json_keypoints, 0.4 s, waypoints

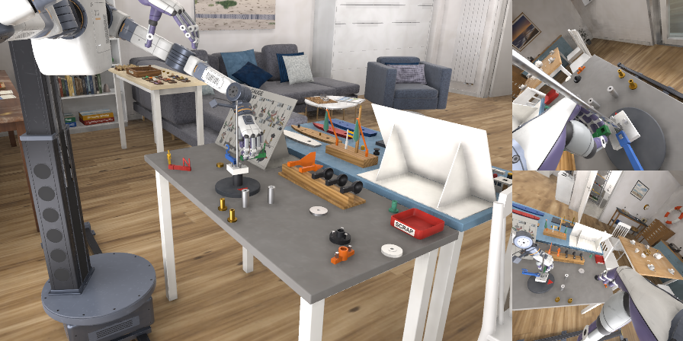R 420 -401 515, 0 14 -99, 100 0 1, 96, tips 15 -12 123, 21 106 124, 4 106 125, -13 107 122, -28 104 102. L 612 -139 121, -3 -2 -100, -37 93 -1, 11, tips 15 -30 124, 22 -57 125, 4 -57 125, -12 -54 122, -28 -53 110. Base. Camera 584 -1531 598, 4 93 -36, 100 -4 0
{"right": {"points": [419.5, -418.1, 633.9, 362.1, -401.4, 514.8, 478.1, -401.1, 515.4], "thumb": [15.0, -12.0, 123.1], "index": [21.1, 105.7, 124.2], "middle": [4.0, 106.2, 125.3], "ring": [-12.5, 106.7, 121.6], "little": [-28.1, 104.4, 102.2]}, "left": {"points": [615.1, -136.9, 241.3, 605.8, -124.8, 121.3, 617.5, -153.8, 121.5], "thumb": [14.6, -30.3, 124.3], "index": [21.7, -56.7, 125.4], "middle": [4.3, -56.5, 125.5], "ring": [-12.4, -54.2, 122.1], "little": [-27.8, -52.9, 109.6]}, "base": [0.0, 0.0, 0.000]}

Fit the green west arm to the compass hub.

{"right": {"points": [419.9, -416.7, 633.9, 361.8, -400.8, 515.0, 477.8, -400.9, 514.9]}, "left": {"points": [613.7, -141.1, 238.7, 606.6, -132.1, 118.9, 614.1, -150.6, 118.7], "thumb": [13.7, -41.8, 121.3], "index": [20.6, -49.9, 123.8], "middle": [3.3, -56.5, 125.5], "ring": [-12.4, -50.4, 120.3], "little": [-27.7, -53.8, 109.7]}, "base": [0.5, -1.0, 0.001]}
